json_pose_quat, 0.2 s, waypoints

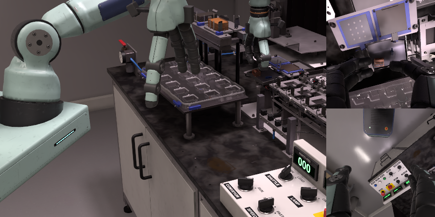R 528 64 293, 0 0 -100, 0 100 0, 152, tips 0 -92 177, 15 90 178, -15 90 178. L 498 826 51, 1 1 -100, 57 -82 0, 40, tips 0 32 158, 15 -30 160, -15 -30 160. Camera 947 -822 682, -40 81 -42, 90 43 -5
{"right": {"position": [0.528, 0.064, 0.293], "rotation": [0.000, 0.000, -1.000, 0.000], "gripper": 0.152, "thumb": [0.000, -0.092, 0.177], "index": [0.015, 0.090, 0.178], "middle": [-0.015, 0.090, 0.178]}, "left": {"position": [0.498, 0.826, 0.051], "rotation": [0.001, -0.955, -0.297, -0.007], "gripper": 0.040, "thumb": [0.000, 0.032, 0.158], "index": [0.015, -0.030, 0.160], "middle": [-0.015, -0.030, 0.160]}}

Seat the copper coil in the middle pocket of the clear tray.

{"left": {"position": [0.494, 0.828, 0.033], "rotation": [0.001, -0.956, -0.293, -0.007], "gripper": 0.041, "thumb": [0.000, 0.033, 0.158], "index": [0.015, -0.031, 0.161], "middle": [-0.015, -0.031, 0.161]}}
